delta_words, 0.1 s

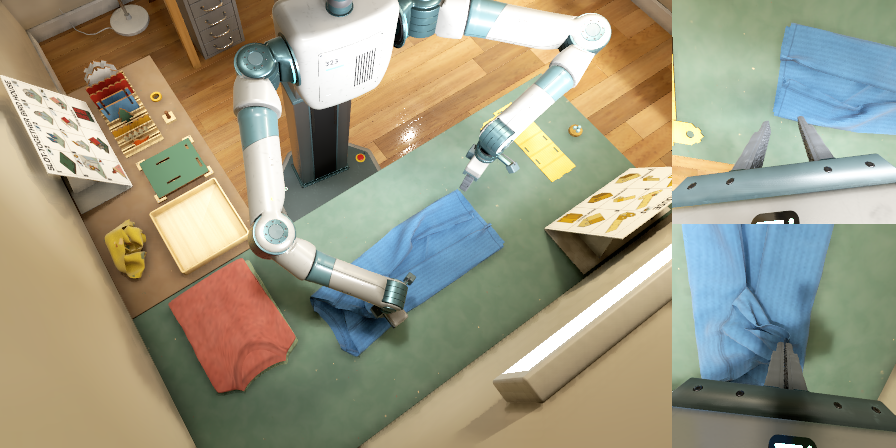R 150 1392 238, 0 100 0, 59 0 -81, 3. L 433 1291 639, 0 100 -1, -60 0 -80, 51. Base. Camera 1452, 1 94 35, 100 -1 0

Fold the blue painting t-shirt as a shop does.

R right 2 down 9 near 2 tipaway 0 close 1 L right 0 B500500500
